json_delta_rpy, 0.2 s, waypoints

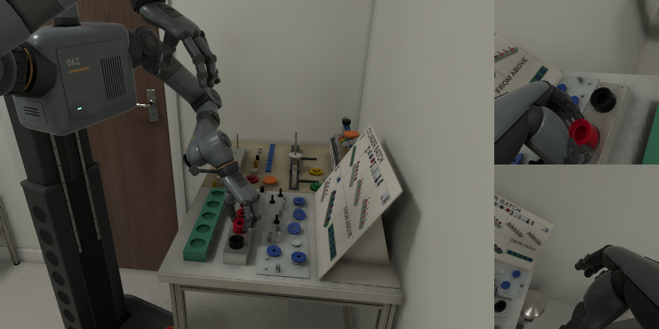R 469 -84 489, 0 0 -100, 100 0 0, 96, tips 17 -13 122, 29 106 123, 6 107 125, -18 107 121. L 500 76 58, 0 0 -100, -97 25 0, 32, tips 17 -21 123, 26 -70 125, 6 -68 124, -13 -40 62. Base. Camera 907 -680 645, -41 80 -43, 89 46 0

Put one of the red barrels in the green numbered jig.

{"right": {"position": {"x": -0.3, "y": 0.1, "z": 0.1}, "rotation": {"roll": 0.0, "pitch": -0.1, "yaw": 0.0}, "thumb": {"thumb_x": 0.0, "thumb_y": 0.1, "thumb_z": 0.0}}, "left": {"position": {"x": -4.4, "y": -5.6, "z": 19.9}, "rotation": {"roll": 0.1, "pitch": 0.0, "yaw": 0.0}, "grip": 0.17, "thumb": {"thumb_x": 1.8, "thumb_y": -14.4, "thumb_z": -2.9}, "index": {"index_x": -1.0, "index_y": 9.0, "index_z": -2.0}, "middle": {"middle_x": 0.0, "middle_y": 7.0, "middle_z": -2.0}, "ring": {"ring_x": 0.0, "ring_y": 0.0, "ring_z": -3.0}}, "base": {"forward": -0.2, "left": 0.0, "turn_left": 0.0}}
